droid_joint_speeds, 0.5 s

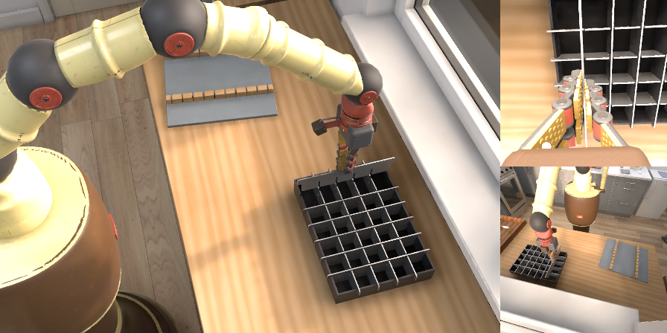R joints 8 46 19 65 0 50 -1, 757 -99 125, 0 0 -100, -12 -99 0, 1. Torso joints 355. Base. Camera 274 -799 1284, 19 55 -81, 93 -37 -3

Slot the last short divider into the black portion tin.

[0.00, 0.08, 0.02, -0.04, 0.00, -0.06, 0.00, 1.00, 0.000, 0.000, 0.000, 0.000]
